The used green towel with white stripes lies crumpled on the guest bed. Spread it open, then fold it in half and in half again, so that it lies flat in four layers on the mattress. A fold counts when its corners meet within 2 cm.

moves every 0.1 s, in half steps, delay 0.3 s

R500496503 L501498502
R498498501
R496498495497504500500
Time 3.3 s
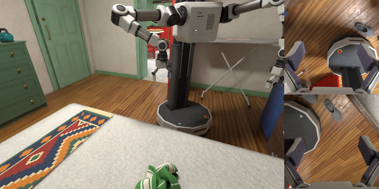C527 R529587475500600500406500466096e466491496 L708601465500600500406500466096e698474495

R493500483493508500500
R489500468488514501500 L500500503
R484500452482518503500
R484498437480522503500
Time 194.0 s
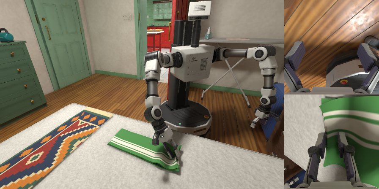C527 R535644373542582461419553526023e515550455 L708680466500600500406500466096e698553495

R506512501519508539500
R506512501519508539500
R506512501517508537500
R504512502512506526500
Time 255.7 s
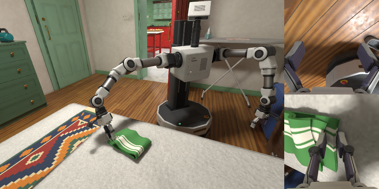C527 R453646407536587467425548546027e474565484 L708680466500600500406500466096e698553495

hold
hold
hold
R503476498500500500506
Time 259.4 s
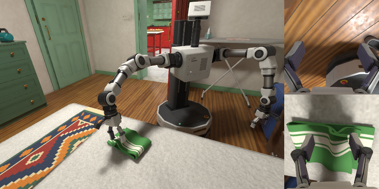C527 R465635391517596478419526552066e489556469 L708680465500600500406500466096e698553495

hold
hold
hold
hold
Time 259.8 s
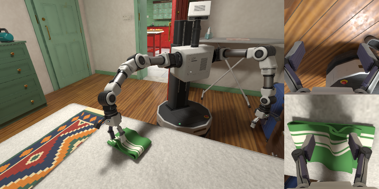C527 R465635391517596479419526552060e489556469 L708680465500600500406500466096e698553495

hold
R498504511500500500504
R495512521500500500510
R489518523
R487518520500500500508
R486520515502500503500
R487522512505502506506
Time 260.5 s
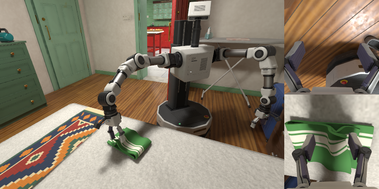C527 R464636392517596479419526552070e488556470 L708680465500600500406500466096e698553495

R487524512504502509500
R490524510504502509500
R495516506
R498506504502500503500
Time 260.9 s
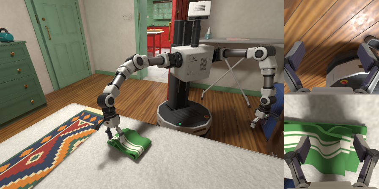C527 R461641395515597480419524553084e487558471 L708679466500600500406500466096e698553495

hold
hold
R502496503
R504496502496500495500
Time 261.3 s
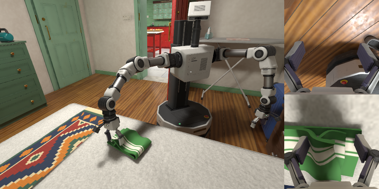C527 R460645396511598482418519554084e488560469 L708680465500600500406500466096e698553495

R507496502489498486500
R508498501485498479500
R510502500483498477500
R509502498487498482500
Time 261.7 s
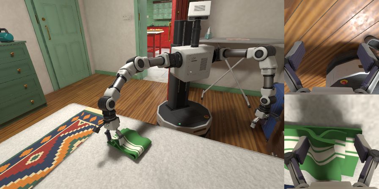C527 R460645396513597481418521554084e488560469 L708680465500600500406500466096e698553495

R510500497
R512496496
R512494499
R510488500
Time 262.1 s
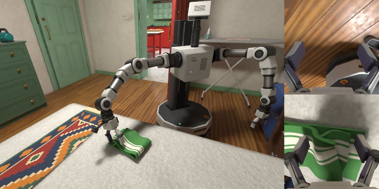C527 R461645395526593473421537550084e485562472 L708679466500600500406500466096e698553495

R506482501
R507478500
R509476498
R512476496
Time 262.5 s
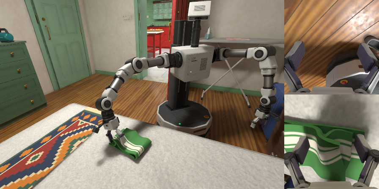C527 R463644394526593473421537550084e485562472 L708680465500600500406500466096e698553495

R514476495
R512482496
R509488498
hold
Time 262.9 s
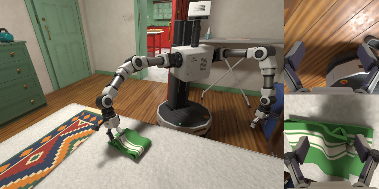C527 R464640393526592472422537550084e485559472 L708679466500600500406500466096e698553495

hold
hold
R499492506496500495500
R496486508493498490500
R493482510490498487500
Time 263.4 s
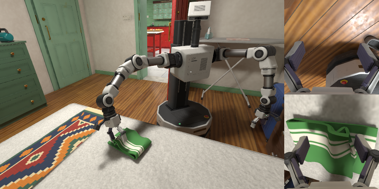C527 R465639392526592472422537550084e486558472 L708679465500600500406500466096e698553495

R491482512490498487500
R488486514492500489500
R488488514493500490500
R488494514
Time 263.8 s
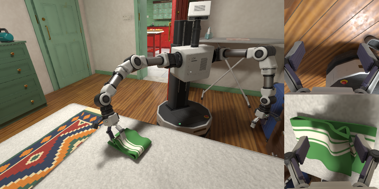C527 R464637393532589469424544547084e484559474 L708679466500600500406500466096e698553495

R490498513
R488502511
R488502511
hold
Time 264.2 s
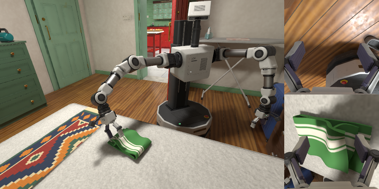C527 R462636395537586465426550545084e481560477 L708679466500600500406500466096e698553495

R499498506
hold
hold
R486488515506500508482
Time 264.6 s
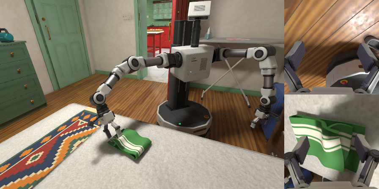C527 R460636396537586466426550545084e480561477 L708679465500600500406500466096e698553495

R470482527512502516466
R460486537514502519500
R461500541517502520479
R467516537516502518500
R478528524512502513500
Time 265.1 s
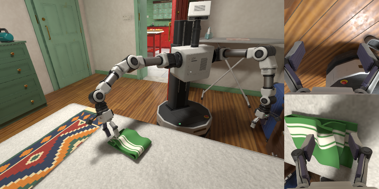C527 R456635399531590469424543548053e479560478 L708679465500600500406500466096e698553495

R491538512507500510500
R504540502
R510536497
R514526495
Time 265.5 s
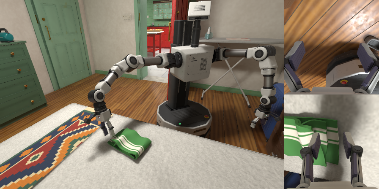C527 R450639404522595477420531552044e478560480 L708679466500600500406500466096e698553495

R510518497
R506512501
R502506503
hold
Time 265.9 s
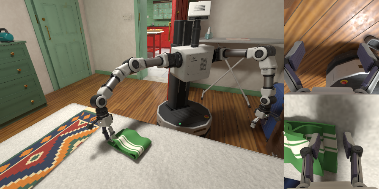C527 R451646403520596478420529552044e481563476 L708680465500600500406500466096e698553495

hold
hold
R506502501498500497494
R506500501496500495487
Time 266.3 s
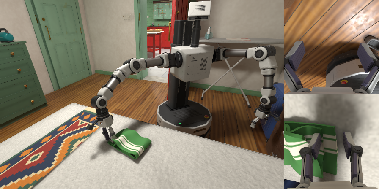C527 R451647403520596479420528552044e481564475 L708679466500600500406500466096e698553495

R504500502495500494500
R502498503495500494494
R499498506495500494500
R498496507496500495494
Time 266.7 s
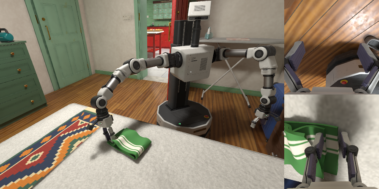C527 R451647403521595478420530552032e482564475 L708680466500600500406500466096e698553495

R494496509496500495500
R494494509496500495494
R494496509
R496496508496500498500
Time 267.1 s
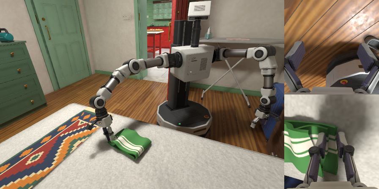C527 R451647404525594476421534551022e481565476 L708680466500600500406500466096e698553495

hold
hold
hold
hold
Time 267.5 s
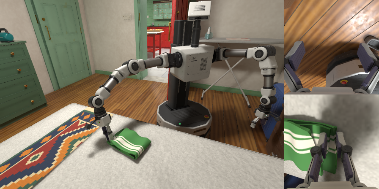C527 R450646405527593474422537550017e480566477 L708680465500600500406500466096e698553495

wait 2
R498490504501500502506
R496480505502500503515
R495466504505500506500
R498456501507500510514
R506464495507500510500
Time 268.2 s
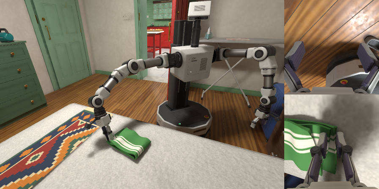C527 R449646405527593474422537550022e479566477 L708679465500600500406500466096e698553495

R518482487505500506509
R521504485
R519518489
R510526497
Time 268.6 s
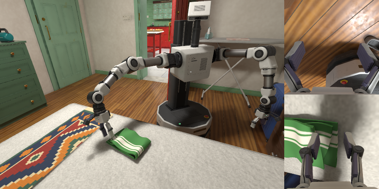C527 R449640404522595477420531552046e479562478 L708679466500600500406500466096e698553495

R504526502
R500520503498500501500
R500514503498500501497
R501506504
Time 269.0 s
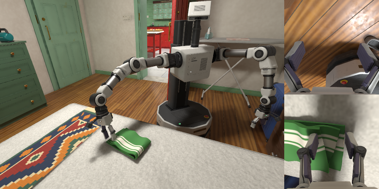C527 R452643402521595479420529552052e482563475 L708680465500600500406500466096e698553495

hold
hold
R502498503
hold
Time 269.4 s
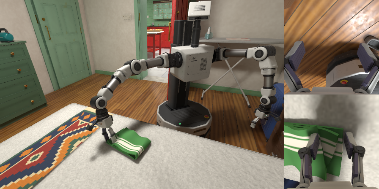C527 R452646402521595478420529552049e483565473 L708679466500600500406500466096e698553495

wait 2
R502498503500500500497
R501500504500500500493
R499500506499500498500
R498498507498500497494
R496498508496500495500
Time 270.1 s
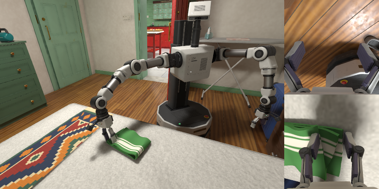C527 R452647402521595478420530552043e483565473 L708679466500600500406500466096e698553495

R495496506495500494495
R493496508494500492500
R495496506492498493500
R496498505
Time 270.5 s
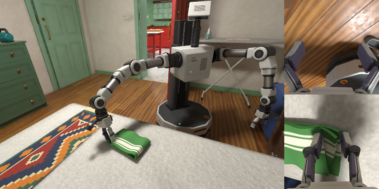C527 R451646402524594476421533551035e482566474 L708680466500600500406500466096e698553495

hold
hold
R499496506499500498494
R498494507498500497490
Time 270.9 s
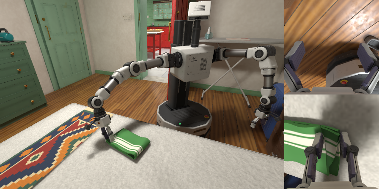C527 R450646403528592473422538550033e481568475 L708679466500600500406500466096e698553495

R496494508498500497500
R498494507498500497493
R498496507498500497500
R498496507496500495495
